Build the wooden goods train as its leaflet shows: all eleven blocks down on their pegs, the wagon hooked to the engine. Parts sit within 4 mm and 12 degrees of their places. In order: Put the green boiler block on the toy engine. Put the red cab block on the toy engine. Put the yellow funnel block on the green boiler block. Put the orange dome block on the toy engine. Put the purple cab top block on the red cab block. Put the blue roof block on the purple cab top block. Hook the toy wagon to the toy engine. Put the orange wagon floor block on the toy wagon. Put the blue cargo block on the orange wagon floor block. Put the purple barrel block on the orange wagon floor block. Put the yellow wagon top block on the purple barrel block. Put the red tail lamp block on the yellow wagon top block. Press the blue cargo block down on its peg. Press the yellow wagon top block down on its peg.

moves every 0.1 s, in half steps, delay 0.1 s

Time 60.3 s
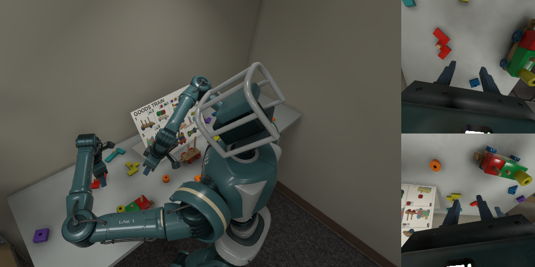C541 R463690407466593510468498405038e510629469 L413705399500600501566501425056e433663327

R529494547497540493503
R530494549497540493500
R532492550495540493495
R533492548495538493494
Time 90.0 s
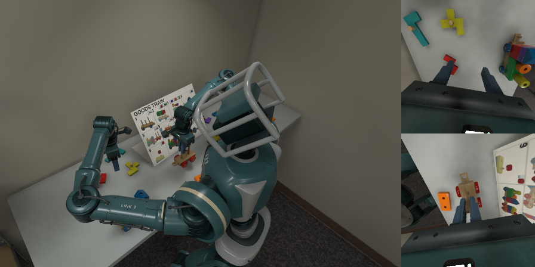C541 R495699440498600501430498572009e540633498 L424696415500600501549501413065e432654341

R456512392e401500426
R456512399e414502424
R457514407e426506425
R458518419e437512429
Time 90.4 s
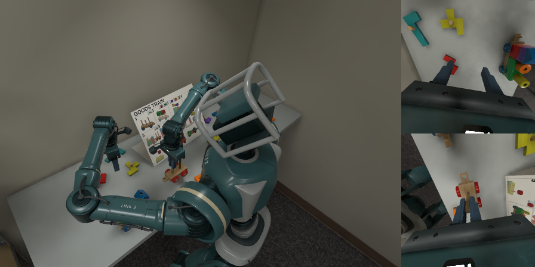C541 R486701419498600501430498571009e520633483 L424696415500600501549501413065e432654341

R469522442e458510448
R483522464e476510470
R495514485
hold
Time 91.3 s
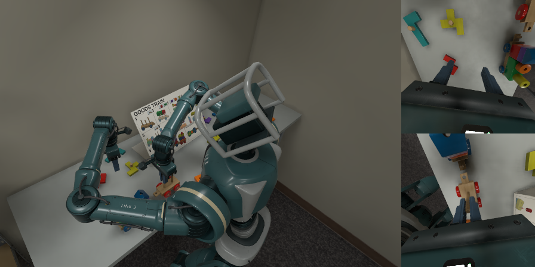C541 R479706405498600500430498571009e509635471 L424696415500600501549501413065e432654341

R479508475
R483510482
R491512492
R497510497
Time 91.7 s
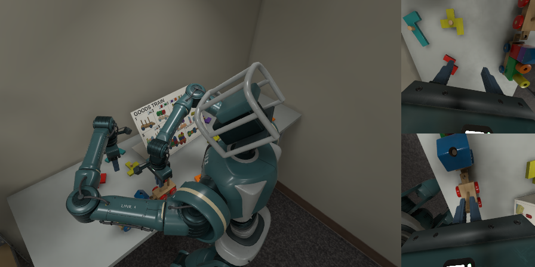C541 R475708400498600500429498570009e506637466 L424696415500600501549501413065e432654341

R498514500
R500518500
R500520500
R502518500
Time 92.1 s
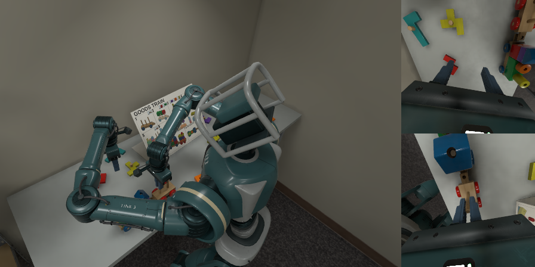C541 R475711400498600500429498570009e505638465 L424696415500600501549501413065e432654341

R500512500
hold
R500500500
hold
R500500500500500500514
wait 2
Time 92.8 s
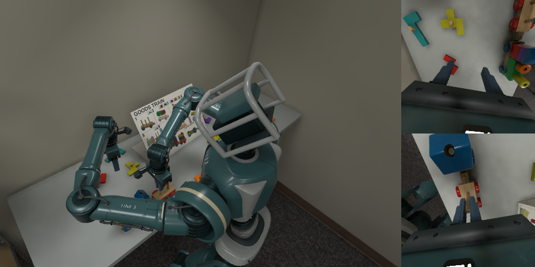C541 R475713400498600500429498570009e505640465 L424696415500600501549501413065e432654341

hold
hold
hold
hold
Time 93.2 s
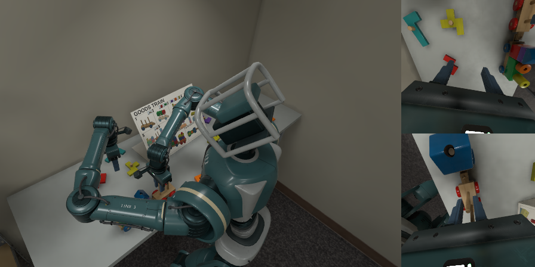C541 R475713400498600500429498570023e505640465 L424696415500600501549501413065e432654341

hold
R500478500
R502454498
R503426503500504500505
R510410512500510500506
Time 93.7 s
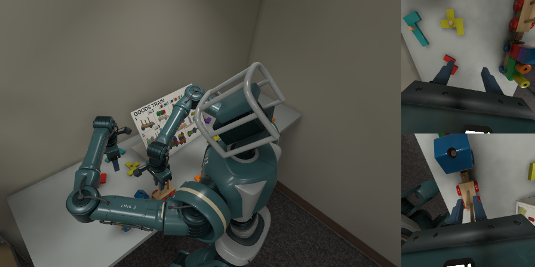C541 R475709400498600500429498570023e506638465 L424696415500600501549501413065e432654341

R526414542500516500500
R546434571500520498504
R560466591500522498500
R563492597500522500505e582488587
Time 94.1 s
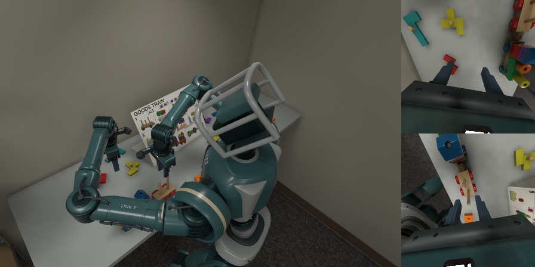C541 R480692408498600501437498577033e514629474 L424696415500600501549501413065e432654341

R563510599500522500500e588500584
R561516599500522498504e591510579
R561520599500522498500e597518572
R563520599500524498504e608520568 L504498501
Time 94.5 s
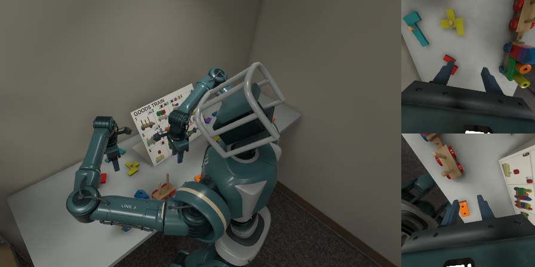C541 R493692428497600500449498586042e531629491 L424697415500600501549501413065e432654341

R564518600500522498500e615524557 L519492506
R564514602500522498504e624528549 L538488514
R562516603500522500500e631534538 L566498526
R558518602502522500504 L586514537
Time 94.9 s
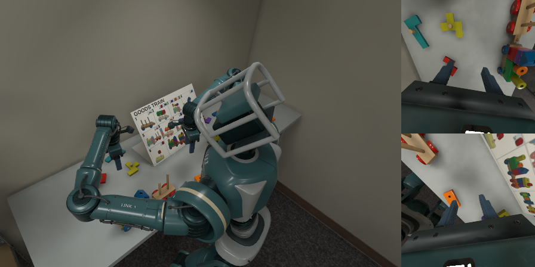C541 R506696448498600500464499593050e556634504 L428695416500600501549501413065e432653342

R557520598502522498500 L599526544
R557520596500522498505 L603532545
R561520597500522500500 L607532544
R565518598502522500504 L604530539
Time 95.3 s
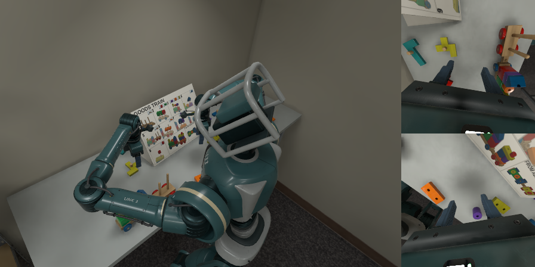C541 R518700469498600501480499598059e582643507 L447700425500600501549501413065e434655352

R567518598502522498500 L606530531
R564520600500522498500 L608534523
R559520599500522498500 L607534517
R556520600502522500500 L609534509
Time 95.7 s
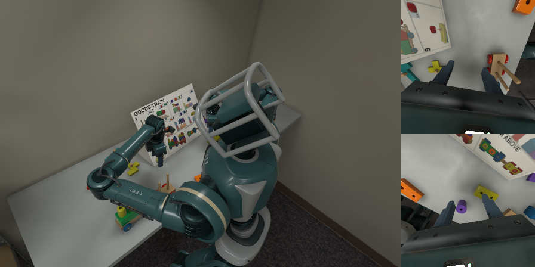C541 R532704489498600501496499600063e605652502 L470706432500600501549501413065e438659364

R556520600502522500500 L612534502
R556518600502522500505 L617534497
R559518597500522498500e532518476 L616536492
R561518595500522498497e527518479 L611538489
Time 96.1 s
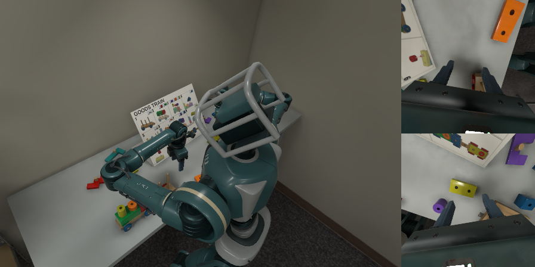C541 R544708509498600501511499599068e617657495 L493713433500600501549501413065e444663376

R561518597502522500500e517514485 L605542488
R559518599502522500500e510506492 L596544490
R557518596502524500500 L573544491
R557514596502524498500 L546538496
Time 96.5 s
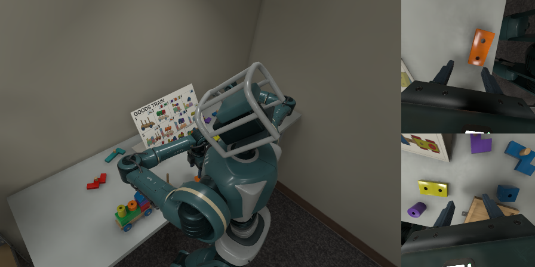C541 R556711529498600501527499596065e621660492 L515722430500600501549501413065e454669387

R552516589502522498500 L519522498
R544520579502518500500
R533526558500514500500 L500500500
R521524537500510500500
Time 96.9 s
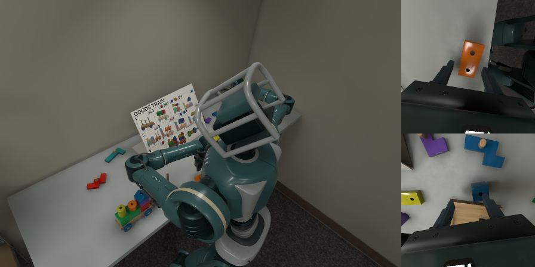C541 R568715547499600502542499591065e619658494 L521727430500600501549501413065e457672390

R510516519502506498500
hold
hold
R498500500
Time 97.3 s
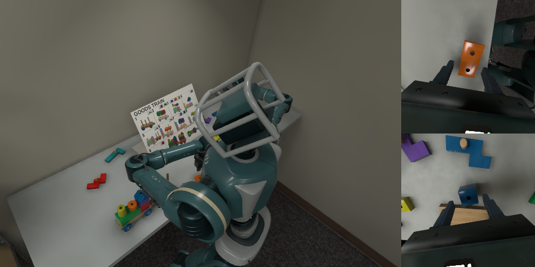C541 R571719552499600502546498589065e617658495 L521727430500600501549501413065e457672390

L500502500
L500512498
L501524496
L500532498
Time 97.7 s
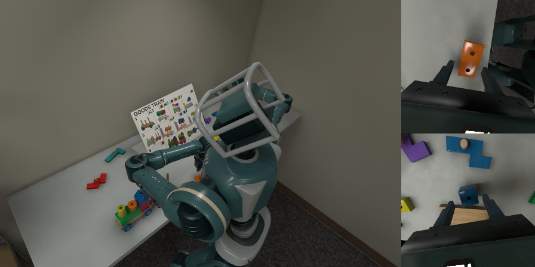C541 R570719552499600502546498589065e617658495 L521728429500600501549501413065e457672390

L500530500
L500520500
hold
hold
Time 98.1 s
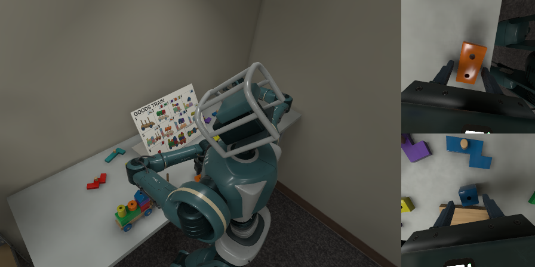C541 R570719552499600502546498589065e617658495 L521733429500600501549501413065e458675390

L500500500500500500470
hold
hold
hold
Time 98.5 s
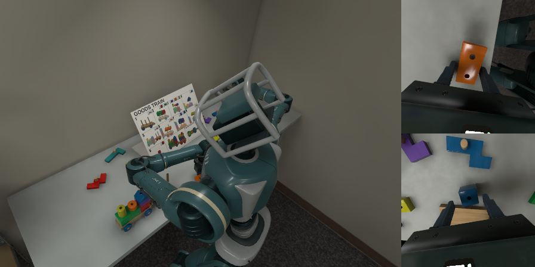C541 R570719552499600502546498589065e617658495 L521734429500600501549501413050e458675390

hold
hold
L500496500
L500478500
L500458502
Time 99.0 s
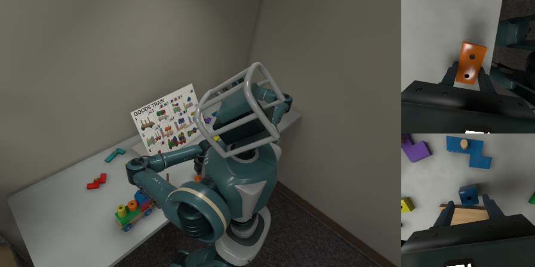C541 R570719552499600502546498589065e617658495 L521733429500600501549501413044e458675390

L500450502
L500456500
L500472500
hold
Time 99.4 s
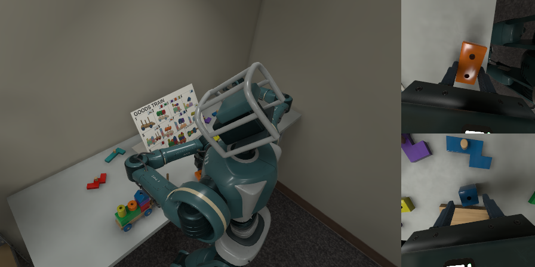C541 R570719552499600502546498589065e617658495 L521725429500600501549501413044e457671390

hold
hold
hold
L499478496500498500500
L493454492500496500500
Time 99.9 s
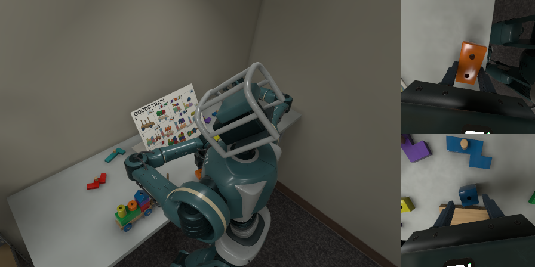C541 R570719552499600502546498589065e617658495 L521723429500600501549501413044e457670391

L475432482500492500500e481472486
L457422472500490500500e467470471
L439424462500488500500e449448450
L425432457498488500500e442436434
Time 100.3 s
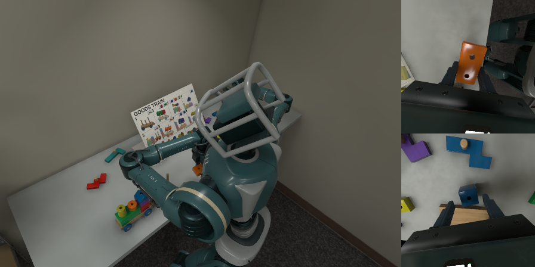C541 R570719552499600502546498589065e617658495 L516711426500600501553501415044e453665387

L414438451498486500500
L409444446498486500500
L405452445500488502500e447454393
L401458446500488502500e455454384
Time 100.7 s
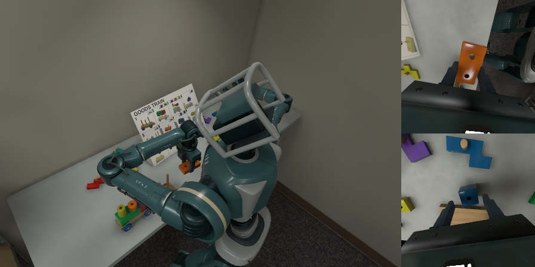C541 R570719552499600502546498589065e617658495 L500698416501600501561501421044e441655371

L405470447498488500500e466474384
L411482446498488500500
L437504460500492500500
L466522476500494502500
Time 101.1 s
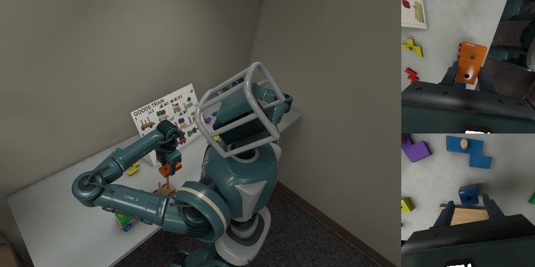C541 R570719552499600502546498589065e617658495 L480691405500600501568501426044e433649348

L488520491
hold
hold
hold
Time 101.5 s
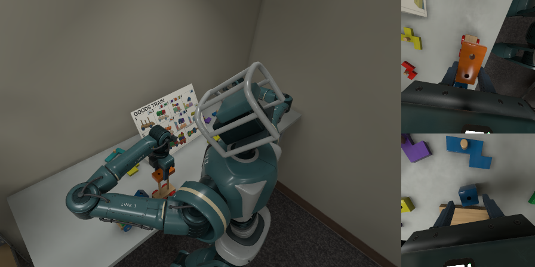C541 R570719552499600502546498589065e617658495 L476694402500600501570501428044e433651342

hold
L500508502
L498516502
L498522500
L498522500
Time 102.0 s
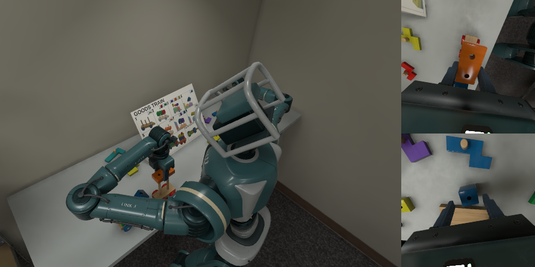C541 R570719552499600502546498589065e617658495 L475696402500600501570501428044e433652342

L498520500
L498516502
L500510500
L500504500
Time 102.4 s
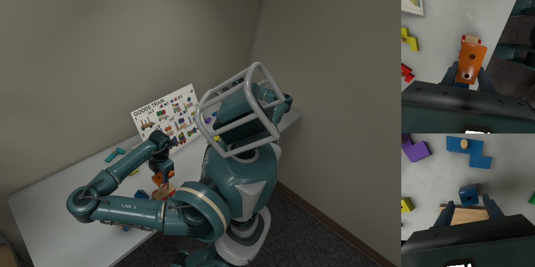C541 R570719552499600502546498589065e617658495 L475700402500600501570501428044e432655341

hold
hold
L500518500
L500540500
L500560498
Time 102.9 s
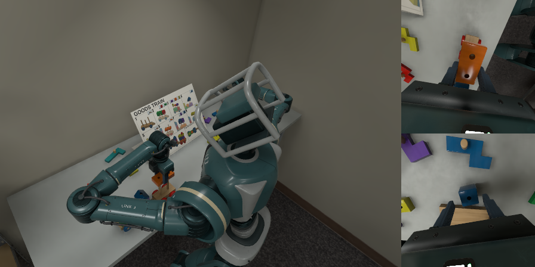C541 R570719552499600502546498589065e617658495 L475702402500600501570501428044e432656341

L500570498
L501572496
L501570496
L500558498
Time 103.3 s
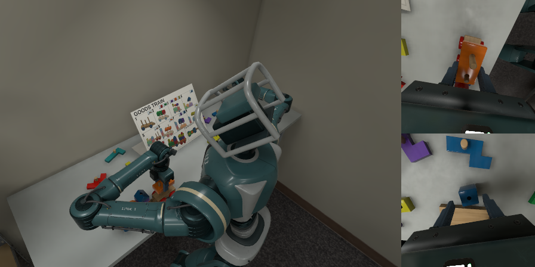C541 R570719552499600502546498589065e617658495 L475715401500600501570501428044e433663340

L500540500500500500515
L500520500500500500514
L500506500
hold
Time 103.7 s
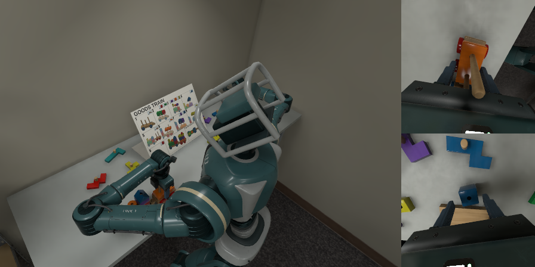C541 R570719552499600502546498589065e617658495 L475724401500600501570501428058e433668339

L500500500
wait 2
R500520500 L502480502
R500538502 L502456502
R502548502 L496428501
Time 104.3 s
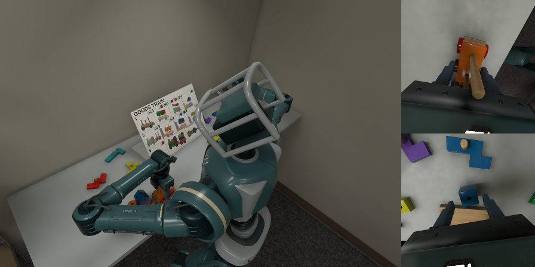C541 R570720552499600502546498589065e617658495 L475723401500600501570501428058e433668340

R502542502500500502470 L488410499
R500526500 L473398500
R500508500500498500500e502500500 L460398504e497440485
R498500500e498502500 L438414501
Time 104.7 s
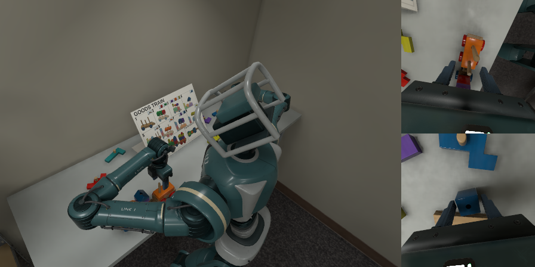C541 R570728553499600502546499589054e615657496 L473705401500600501570501428058e432658339

Re498502500 L419434497
L403458495
L395476494
L393494493
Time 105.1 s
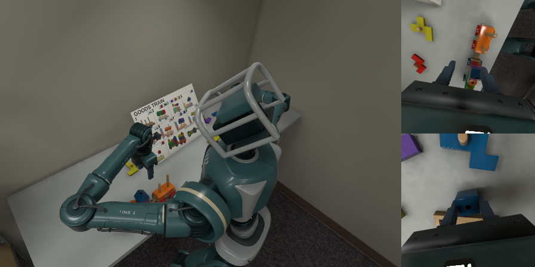C541 R570728553499600502546499589044e615658496 L457691401500600501569501428058e432651332

R500496500 L391506495
R502480500 L389514494
R502460500 L389514493
R502452502 L395516494
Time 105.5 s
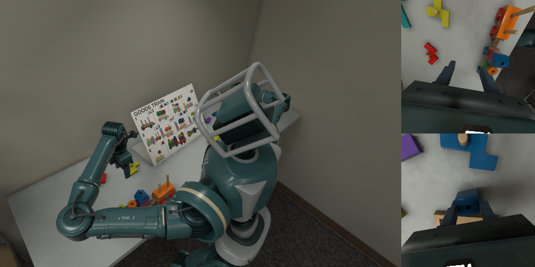C541 R570727553499600502546498589044e616658496 L435691400500600501569500428058e433652327

R502456502 L407518496
R502474502 L431524497
L456526497
L480518498
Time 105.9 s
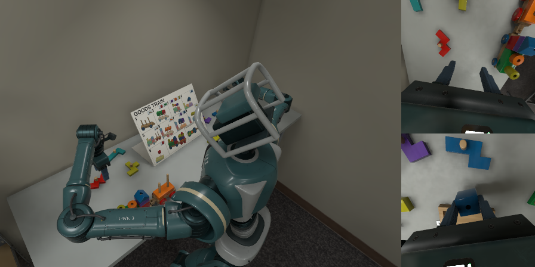C541 R571719553499600502546498589044e617658495 L415695399500600501570500428058e433654327

L494506501
hold
hold
hold
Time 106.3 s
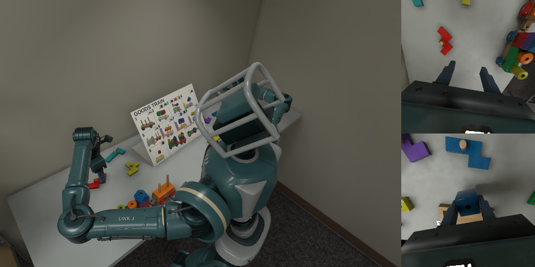C541 R571719553499600502546498589044e617658495 L413697399500600501570501428058e433655327

hold
hold
L502500502
hold
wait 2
